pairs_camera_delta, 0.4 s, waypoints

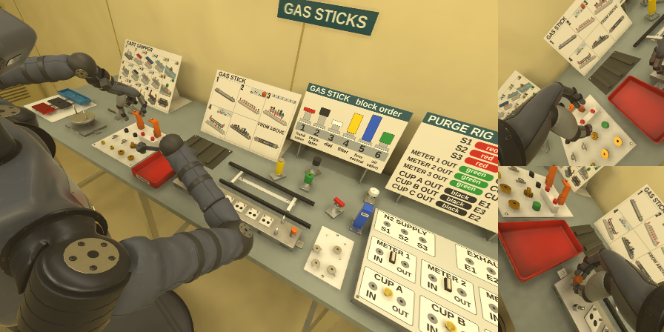R -244 18 885, -8 74 67, 2 -67 74, 12, tips 15 33 124, 24 61 125, 6 60 125, -10 42 56, -22 42 51. L -432 -192 899, -8 75 66, -71 42 -57, 43, tips 15 -18 125, 23 -76 126, 6 -75 125, -10 -40 66, -21 -39 59. Base. Camera 1520, 8 -75 -66

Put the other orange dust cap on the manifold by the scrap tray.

R: position x=+0 y=+1 z=+1 grip=+12 thumb thumb_x=+0 thumb_y=-5 thumb_z=+0 index index_x=+0 index_y=+5 index_z=+0 middle middle_x=+0 middle_y=+7 middle_z=+0 ring ring_x=+0 ring_y=-1 ring_z=+3 little little_x=+0 little_y=-2 little_z=+3 | L: position x=+0 y=+0 z=+0 thumb thumb_x=-1 thumb_y=-1 thumb_z=+0 index index_x=+0 index_y=+0 index_z=+0 little little_x=+0 little_y=+0 little_z=+0 | base forward=+0 left=+0 turn_left=+0.0
